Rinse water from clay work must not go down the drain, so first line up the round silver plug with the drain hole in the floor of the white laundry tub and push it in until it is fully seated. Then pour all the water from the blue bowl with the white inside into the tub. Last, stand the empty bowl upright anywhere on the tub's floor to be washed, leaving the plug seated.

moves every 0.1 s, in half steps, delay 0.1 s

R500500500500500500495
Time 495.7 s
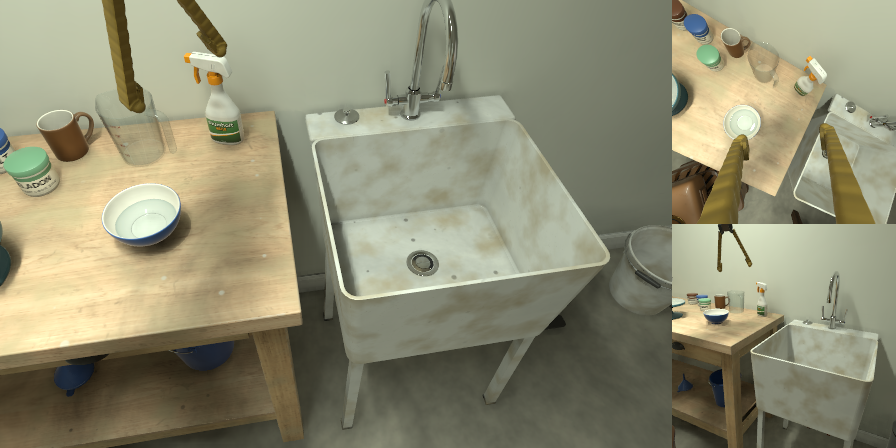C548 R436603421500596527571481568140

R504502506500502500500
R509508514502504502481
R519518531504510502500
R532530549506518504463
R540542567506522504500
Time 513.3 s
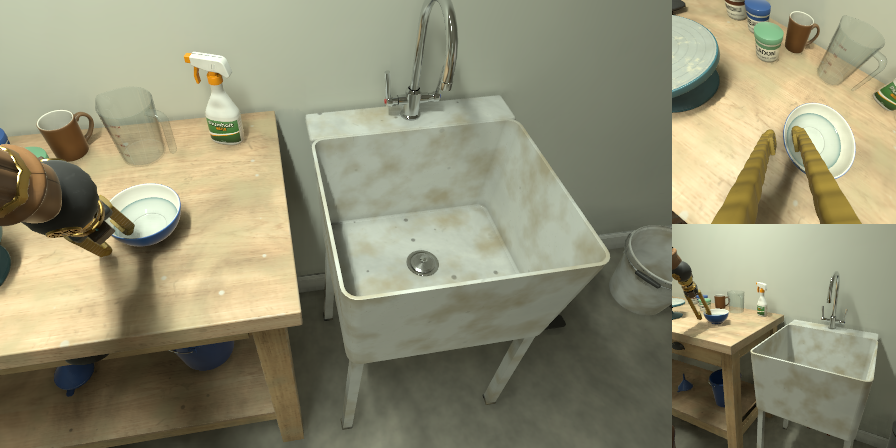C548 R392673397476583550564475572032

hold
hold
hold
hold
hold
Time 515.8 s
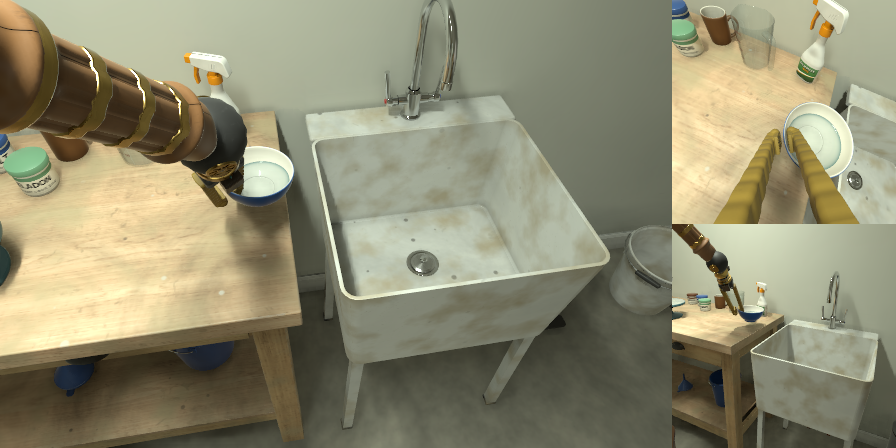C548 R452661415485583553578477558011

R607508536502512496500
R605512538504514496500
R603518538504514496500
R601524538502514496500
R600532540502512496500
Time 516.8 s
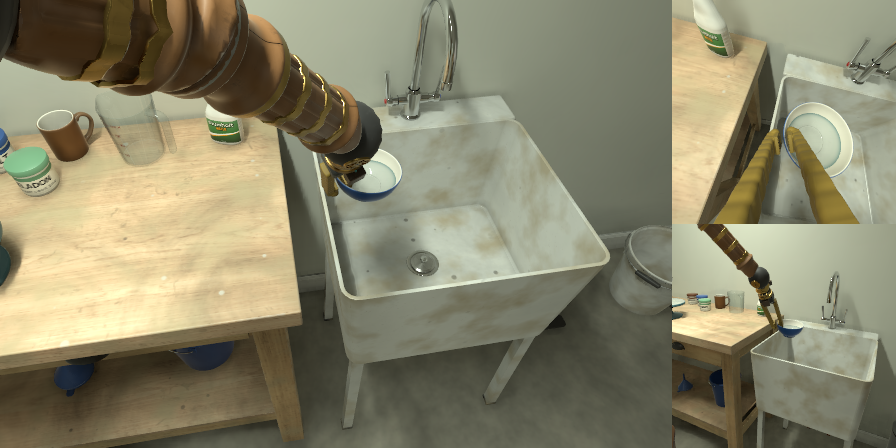C548 R506678436498584555589477539011

R569576539504512496500
R565580540502512496500
R558586540500514496500
R552588540502514496500
R547590538502512496500
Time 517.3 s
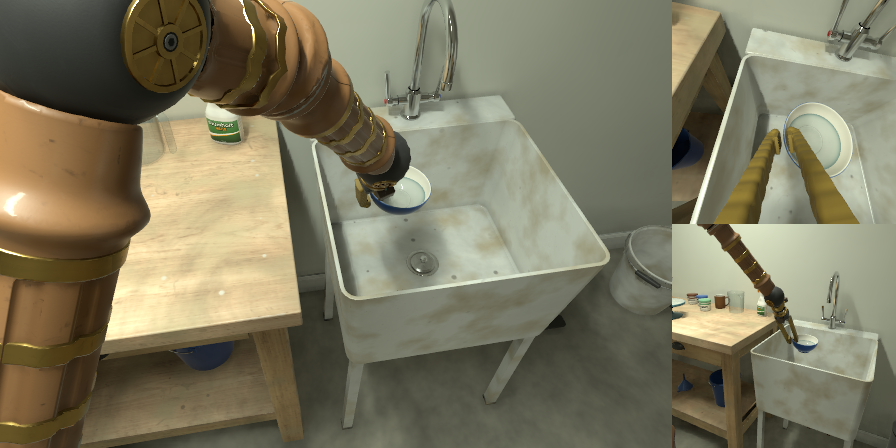C548 R523700446504584555593477529011

R545592536502512496500
R543592536502512496500
R539588537502510496500
R535574531502510498500
R529558525502508498500
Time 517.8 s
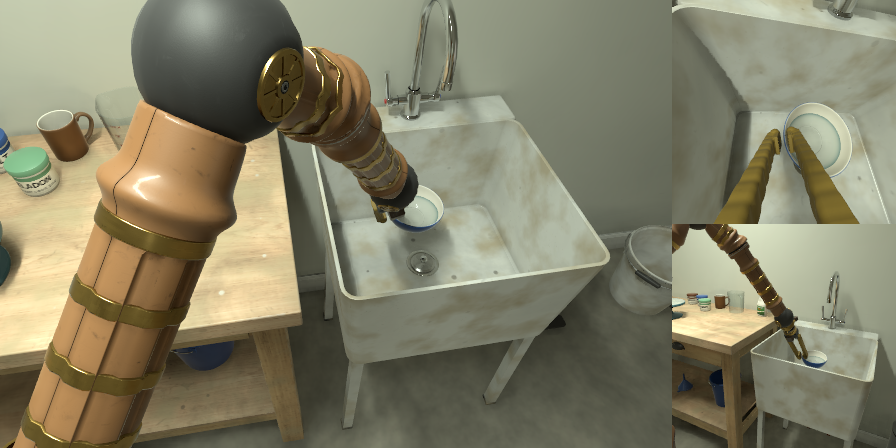C548 R535725455509583554595476520012

R519538517500506496500
R510520512
R504504506
R502498502
hold
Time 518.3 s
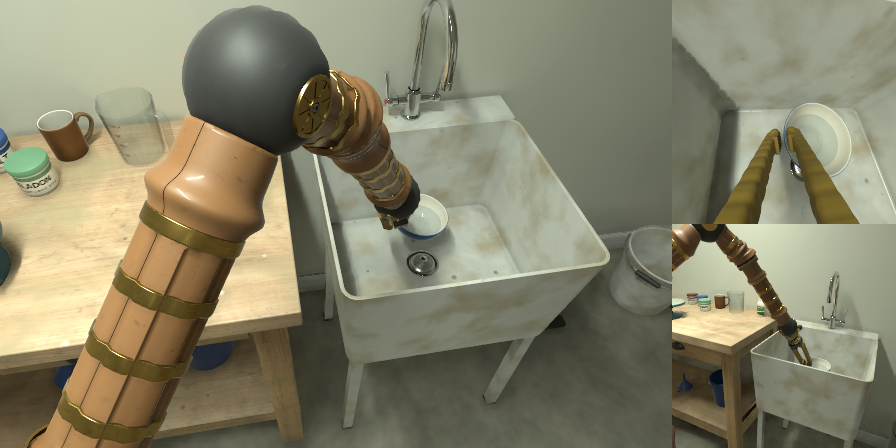C548 R539733458511583554596476517012

R500494502502500496500
hold
hold
R502496500
hold
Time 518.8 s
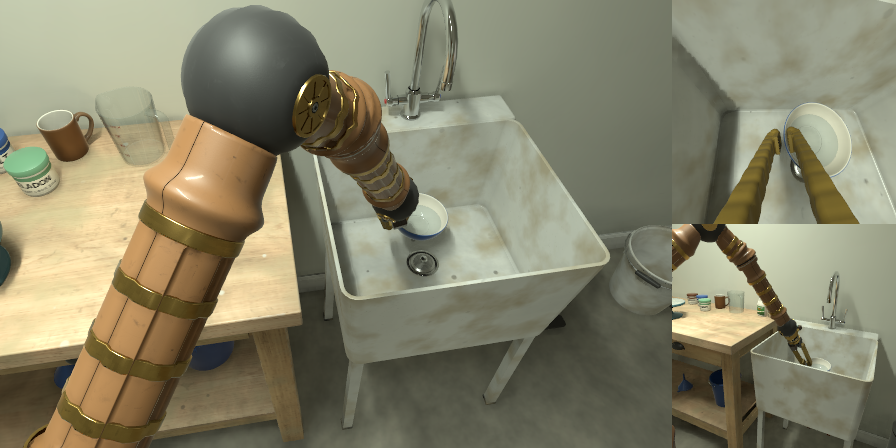C548 R539733458512583554595475517012

hold
R500486504500502500500
R500478508500504506500
R502466512503508514500
R503456514503512520500
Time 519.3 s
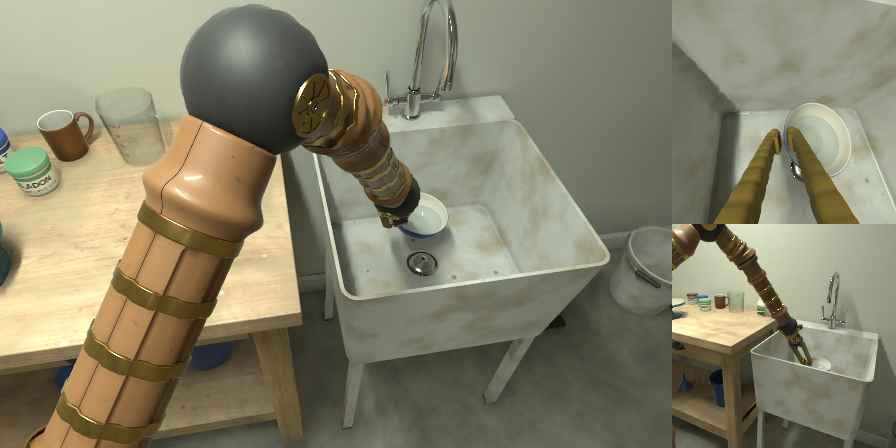C548 R539731459510584554597480514012

R503444518503514526500
R503440520503516528500
R505438522503516530500
R507440520505514528500
R509444518507514528500
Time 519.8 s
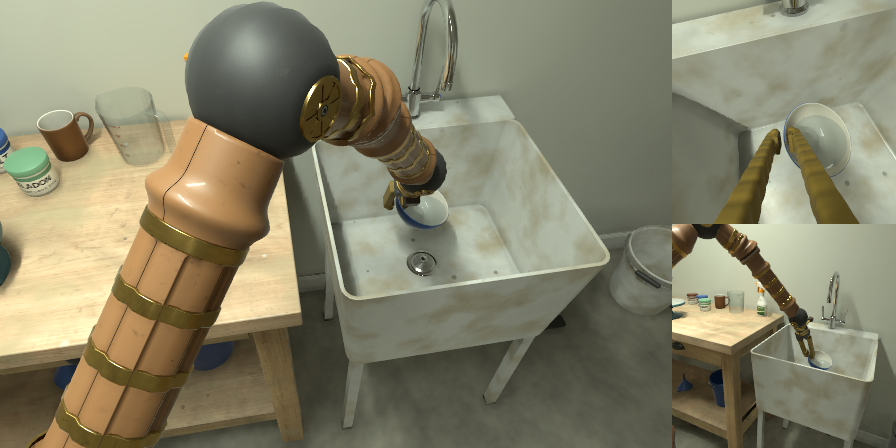C548 R540717464495583555600506500012

R511446518507516528500
R515448515507514526500
R517450513509514524500
R519450513511514526500
R520452511511514526500
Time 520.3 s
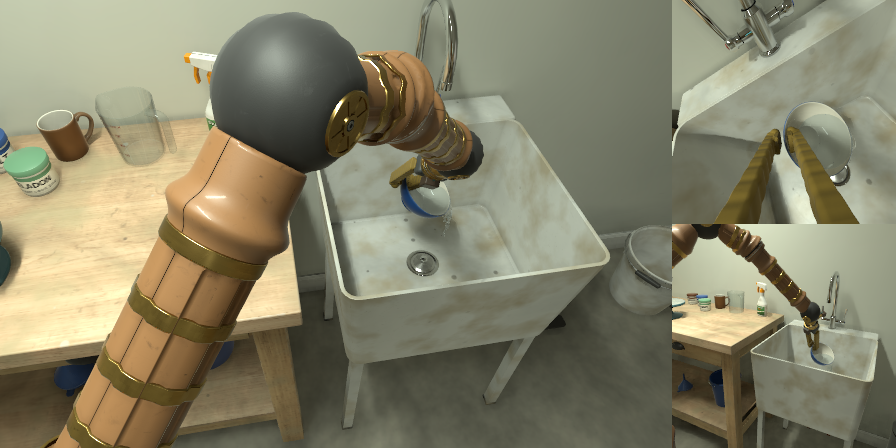C548 R543704468481577561594532488011

R524452507511514524500
R524454507511516524500
R524454507511516524500
R526456505511514524500
R526458501513514524500
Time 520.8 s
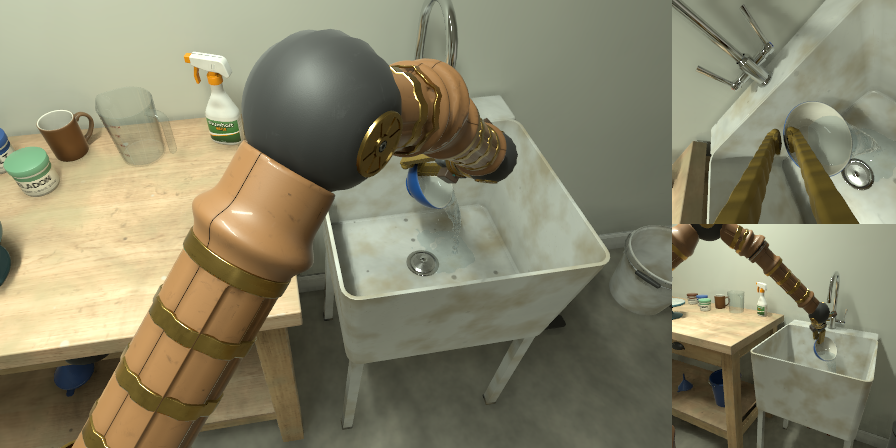C548 R549692471473565571581555480011

R528460499513514526500
R528460497513516526500
R528462497515516523500
R532464493517516523500
R532464491517514525500
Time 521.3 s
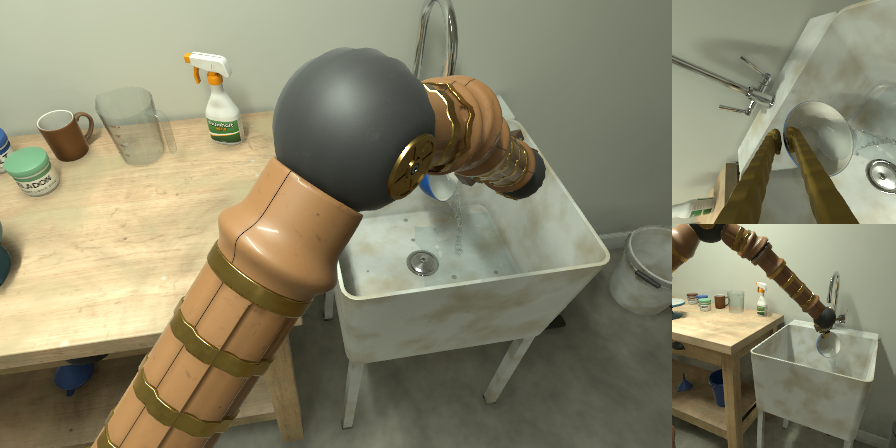C548 R557682470471548582563575478011

R532464489517514525500
R534466487519516525500
R535468483521518527500
R533470481523518527500
R533472477525516525500
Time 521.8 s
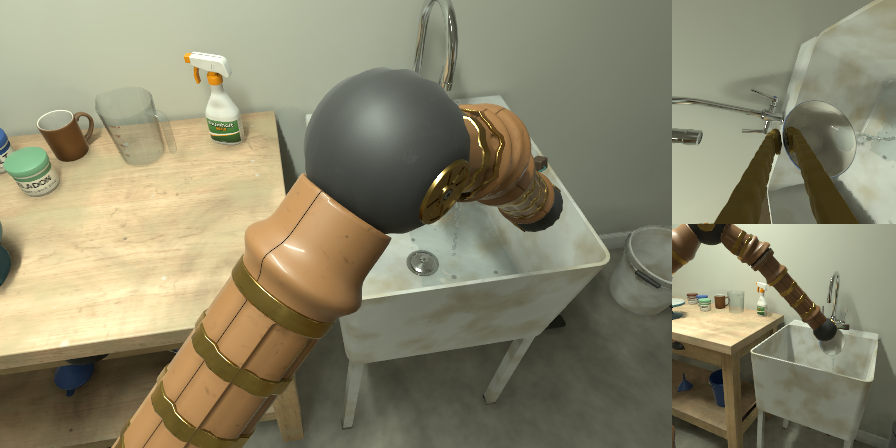C548 R566673467475526593540591485010

R531474475525516523500
R527476477523514521500
R525480479521514519500
R519486483515510515500
R512490490510506510500
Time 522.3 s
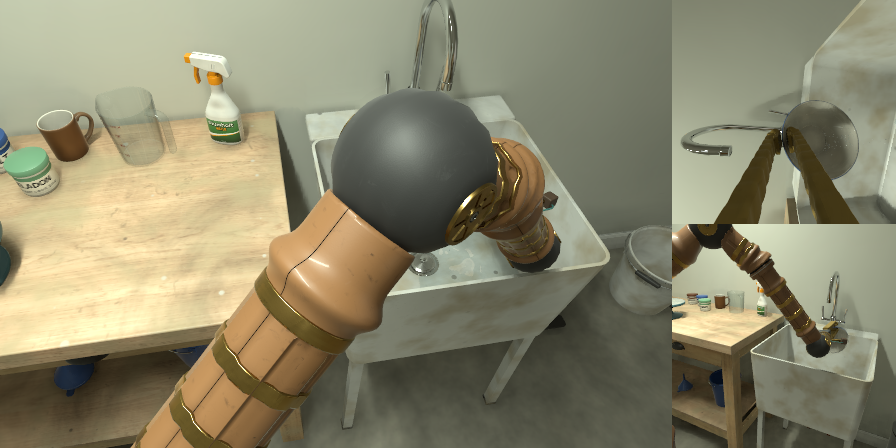C548 R573667460486503599520598500010

R506494494506502506500
hold
R500498500
R498498502500500502500
hold
